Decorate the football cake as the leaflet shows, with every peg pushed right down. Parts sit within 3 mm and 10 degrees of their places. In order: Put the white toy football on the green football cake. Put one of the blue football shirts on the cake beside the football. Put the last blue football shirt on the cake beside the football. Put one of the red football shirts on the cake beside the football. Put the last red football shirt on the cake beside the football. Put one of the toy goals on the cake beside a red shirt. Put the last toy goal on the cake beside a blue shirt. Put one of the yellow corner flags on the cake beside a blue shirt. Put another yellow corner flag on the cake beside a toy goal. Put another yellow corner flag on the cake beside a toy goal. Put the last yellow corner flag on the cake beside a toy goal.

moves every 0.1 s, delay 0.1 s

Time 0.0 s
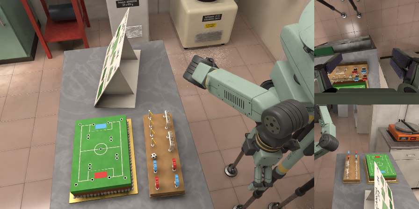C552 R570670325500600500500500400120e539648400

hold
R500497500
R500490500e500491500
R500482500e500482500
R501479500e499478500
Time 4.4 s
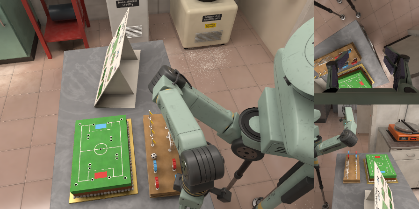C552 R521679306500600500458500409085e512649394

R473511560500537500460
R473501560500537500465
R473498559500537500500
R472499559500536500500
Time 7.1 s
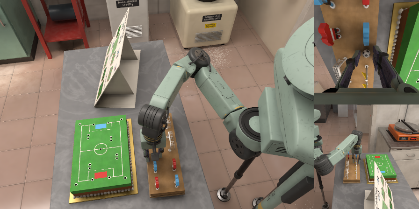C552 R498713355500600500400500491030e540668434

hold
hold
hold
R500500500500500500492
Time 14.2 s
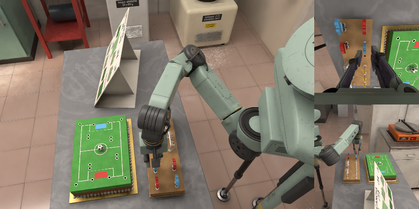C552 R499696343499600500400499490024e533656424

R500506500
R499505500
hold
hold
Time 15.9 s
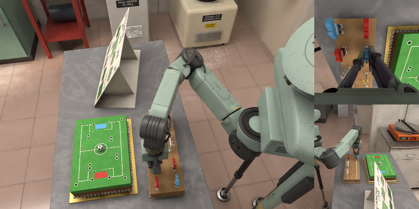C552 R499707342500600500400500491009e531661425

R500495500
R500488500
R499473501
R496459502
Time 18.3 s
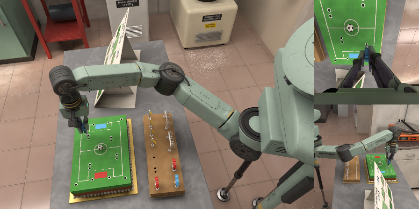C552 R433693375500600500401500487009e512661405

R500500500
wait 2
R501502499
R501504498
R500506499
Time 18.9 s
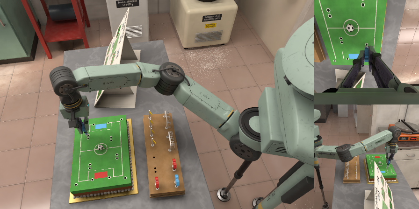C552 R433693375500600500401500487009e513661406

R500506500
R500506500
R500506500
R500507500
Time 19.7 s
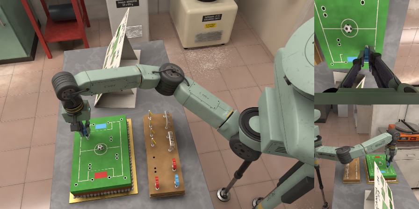C552 R433698375500600500401500487009e513664407

R500506500
R500506500
R500506500e501498501
hold
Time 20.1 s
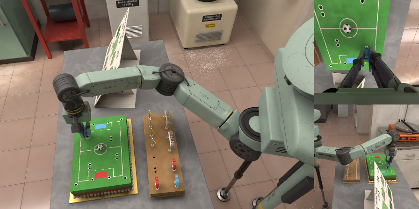C552 R433700375500600500401500487009e513665408

hold
hold
R499501500500500500500
hold
hold
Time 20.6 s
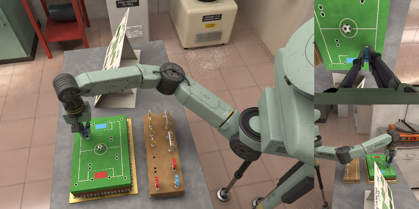C552 R433700375499600500401499487009e513664408

hold
R500500500
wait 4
R500500500500500500515
hold
hold
hold
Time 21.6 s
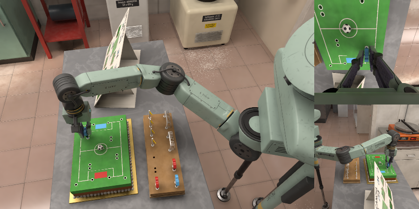C552 R433700375500600500401500487022e513664408

hold
hold
R500497500
R502493500
R502483499
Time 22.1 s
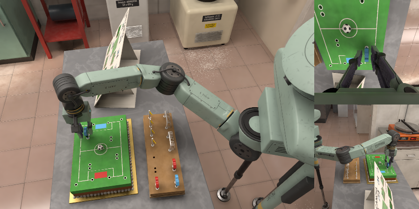C552 R433699375500600500401500487025e513663408

R502471498
R506470495500500499500
R515480491
R530493484
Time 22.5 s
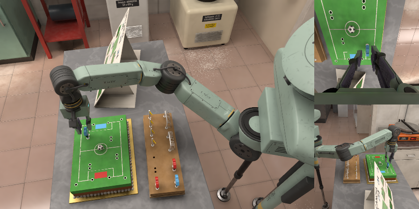C552 R434690374500600500401500487025e513659405

R545498477500501500500
R556500471
R560501469
R561501469500501499500
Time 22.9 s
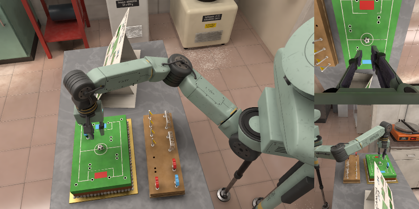C552 R453688363499600500401499488025e523657416

R561499469
R562498467499501499500
R562499468
R564500467499501498500
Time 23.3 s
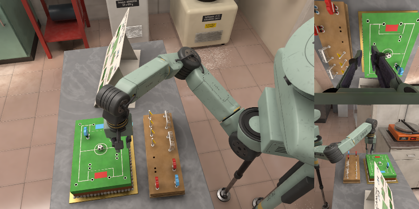C552 R478688350499600500401499489025e530654420

R563500468
R562500469
R560500470499501499500
R552503474e497493492
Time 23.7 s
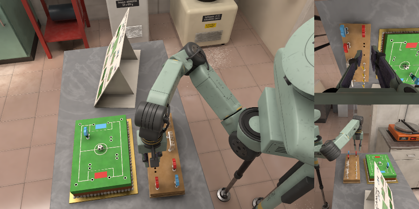C552 R504688337499600500401499490025e532648419

R541508479e487504491
R527515486e486510494
R514521492e491510498
R504522497e495510501
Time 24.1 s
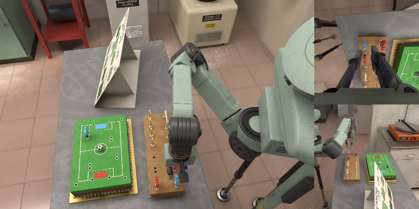C552 R518692329499600500400499490025e529650417

R500517499
R499509500
R500503500
hold
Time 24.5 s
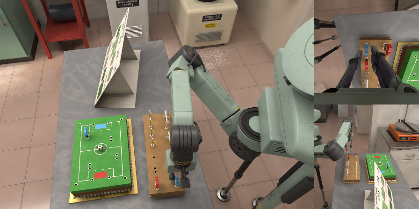C552 R519698329500600500400500490025e528652418

hold
R500507499
R500515499
R499519500
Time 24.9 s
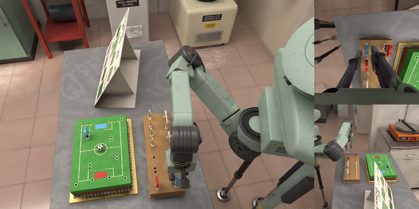C552 R519700328500600500400500491025e528652418

R499518501500501500496
R499513500
R500508500500500500484
hold
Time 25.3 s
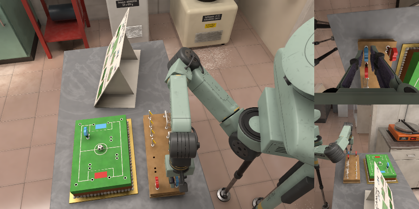C552 R518707329500600500400500491017e527655418

R500501500
hold
hold
hold
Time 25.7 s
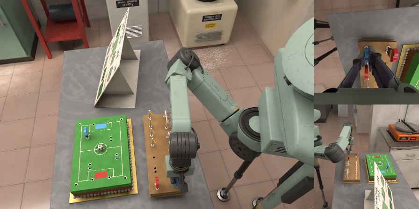C552 R518707329500600500400500491010e526655418

R500499500
R500495500
R500488500
R499474501
R496462502
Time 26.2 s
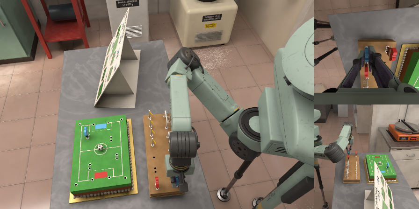C552 R518704329500600499400500491010e527653418

R487456505
R477458509
R463470515501499500500
R454485519
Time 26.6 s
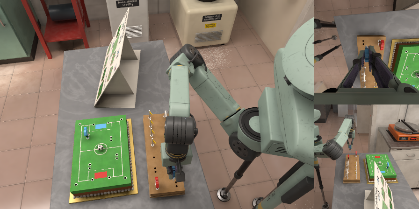C552 R512686331500600499400500491010e529650417

R445494524501499500500
R443498526500499500500
R441500526
R442501524501499501500
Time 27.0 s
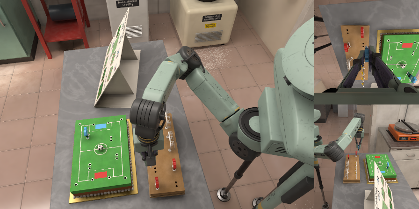C552 R490684341501600499401501489010e526655418

R445501522501498501500e494498493
R452502520e499490493
R463505516e499494495
R473510511
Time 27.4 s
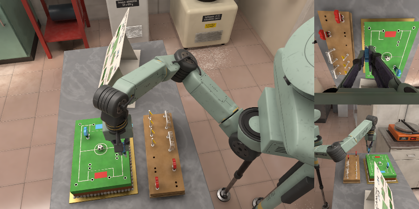C552 R469684351501600499401501488010e524654415

R486517505
R494520502
R499517500
R500511500
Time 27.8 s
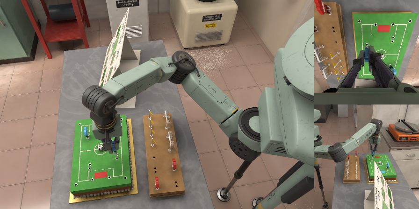C552 R464691353501600500401501488010e522657415

R500505500
hold
R500500500
hold
R500500500500499500500
R499502500
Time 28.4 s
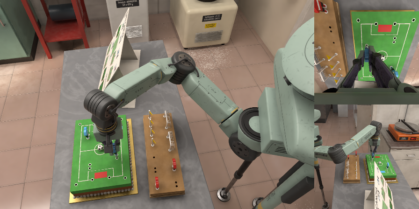C552 R464693353500600500401500488010e523658416

R499504501
R499506501
R500506500
R500506500
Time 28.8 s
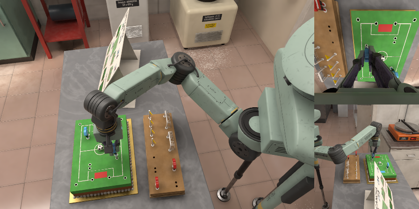C552 R463694353500600500401500487010e522659416

R500506500
R500506500
R500506500
R500506500
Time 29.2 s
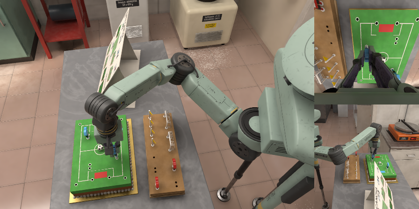C552 R463697353500600500401500487010e522660417

R500506500
R500506500
R500506500
R500506501
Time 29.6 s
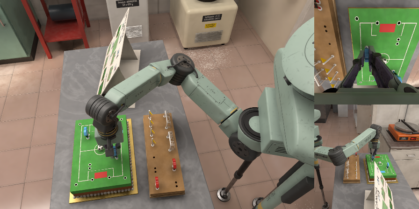C552 R463699353500600500401500487010e522661417

R499505501
hold
hold
R499501500
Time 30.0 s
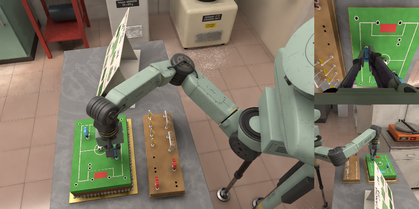C552 R463700353500600500401500487010e522662418

hold
hold
R500501500
R500500500
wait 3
R500500500500500500515
hold
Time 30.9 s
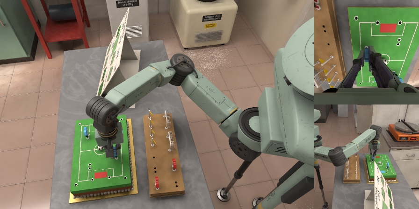C552 R463700353500600500401500487010e522661417

hold
hold
hold
hold
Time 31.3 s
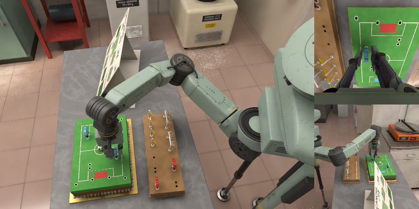C552 R463700353500600500401500487025e522661417

hold
R500497500
R501492501
R501480501
R500469500
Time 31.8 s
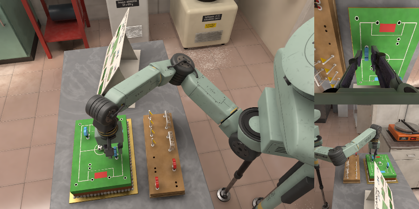C552 R463696353500600500401500487025e523660417

R504471496
R512483491
R525494483
R537498476500501500500
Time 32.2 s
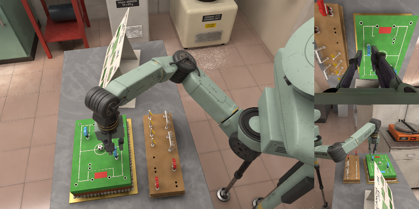C552 R468688350500600500401500487025e524655415

R547499469500502500500
R553500466500502500500
R553501466500502499500
R550502467500502499500
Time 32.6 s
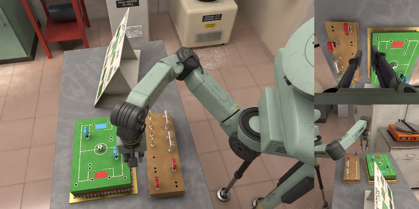C552 R486688338499600500401499489025e525652415

R539506474
R528511480499501499500
R515517489
R506522494
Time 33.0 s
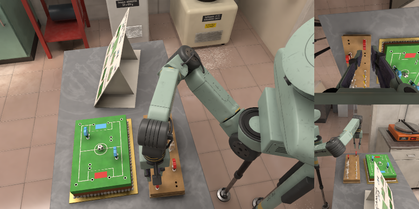C552 R500692328500600500400500491025e525648413

R501519498
R499512499
R499506500
hold
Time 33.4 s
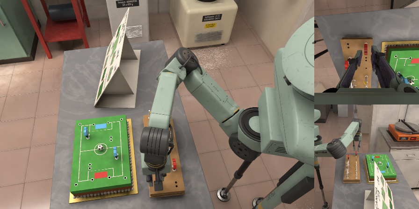C552 R500698327500600500400500491025e524651413

hold
hold
R501508500
R502515500
R501520500
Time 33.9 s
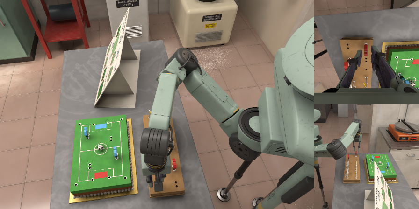C552 R501700327500600500400500491025e524651413

R500518501500500500496
R500513500
R501507500500500500482
hold
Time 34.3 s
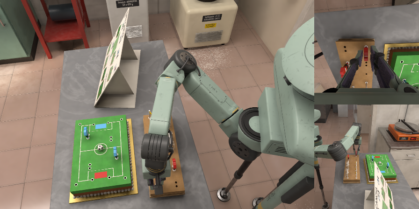C552 R501707327500600500400500491017e523654414

R500501500
hold
hold
R500500500
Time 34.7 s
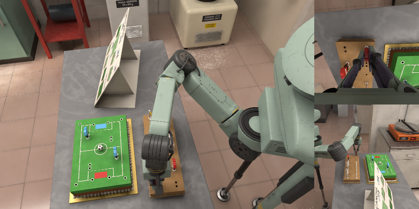C552 R501707327500600500400500491009e523654414

R500499500
R500494500
R500486499
R500472500
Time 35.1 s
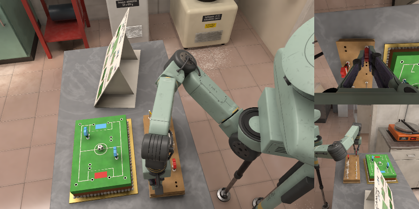C552 R501704327500600500400500491009e523653414

R497461501
R489465503
R479477505500499500500
R463489508500499500496
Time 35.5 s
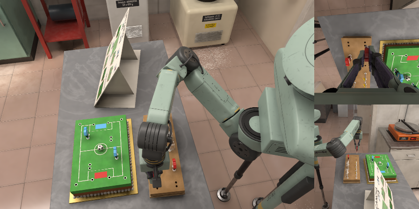C552 R497691328500600500400500490009e524649412

R450497511500499500500
R441501514
R438502516501499501500
R435502517501498501500
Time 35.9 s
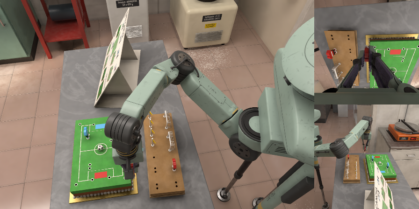C552 R477690333501600499401501490009e521652410

R436501517
R437500517500499502500
R440500516500499502500
R453501512
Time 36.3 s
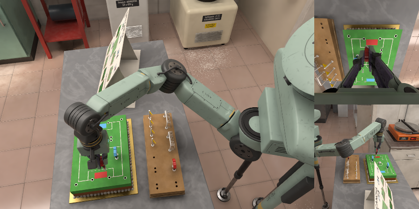C552 R449690341501600499401501487009e512656400

R467502508501499502500
R481502505
R492502502
R498504500
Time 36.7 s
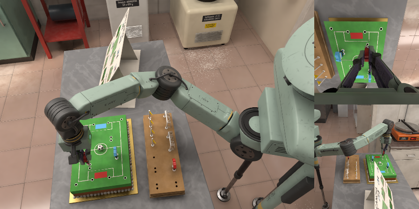C552 R440691344500600500401500486009e509656396

R500506500
R500506500
hold
hold
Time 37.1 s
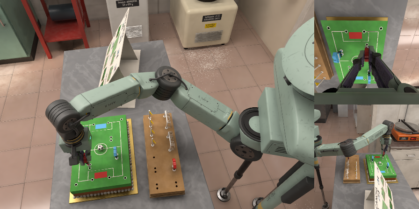C552 R440693344500600500401500486009e509657396

hold
R499500500
R499502500
R499505500
R499506500
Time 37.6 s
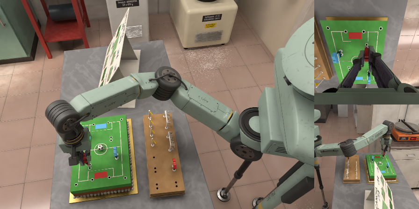C552 R439694344500600500401500486009e508658396

R499506500
R500506500
R500506500
R499507501
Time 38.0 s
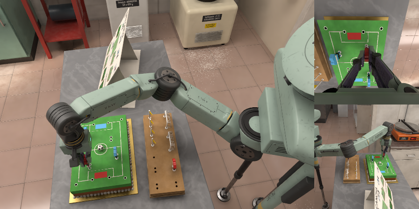C552 R439696344500600500401500486009e508659397

R499506500
R499506500
R499506500
R499506501
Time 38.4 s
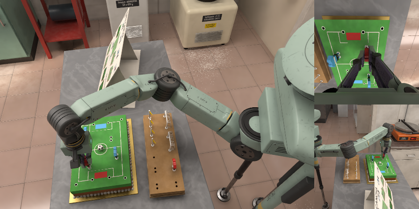C552 R439699344500600500401500486009e508660397

R499506501
R499507501
hold
R499504501
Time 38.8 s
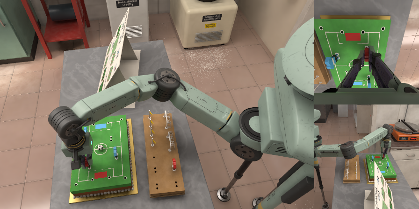C552 R439700344500600500401500486009e508661398

R499504501500501500500
hold
hold
R499501500
hold
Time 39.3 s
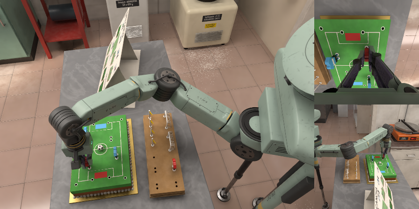C552 R439700344500600500401500487009e508661398

hold
hold
hold
R500500500
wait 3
R500500500500500500515
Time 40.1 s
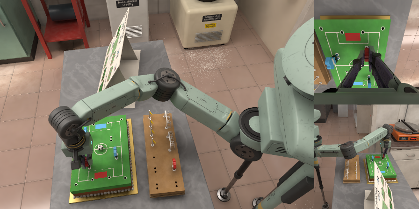C552 R439700344500600500401500487009e508661398

hold
hold
hold
hold
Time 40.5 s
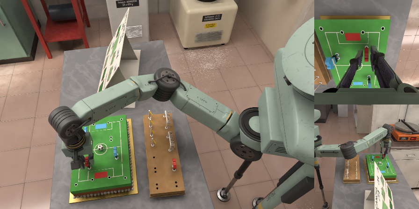C552 R439700344500600500401500487024e508661398

hold
R500499500
R499494500
R499486500
R500474500
